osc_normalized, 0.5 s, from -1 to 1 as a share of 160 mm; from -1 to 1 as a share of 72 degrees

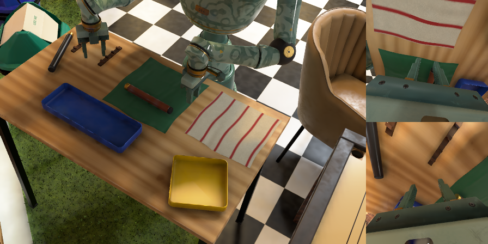R 451 -249 94, 1 0 -100, -78 63 -1, 56. L 406 169 91, 0 -1 -100, 100 0 0, 32. Base. Camera 1307 656 1127, -57 -33 -75, -57 82 7

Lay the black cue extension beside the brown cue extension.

[0.005, -0.629, -0.025, 0.005, -0.002, -0.249, -0.01, 0.000, 0.000, 0.000, 0.000, 0.000, 0.000, 0.42, 0.000, 0.000, 0.000]
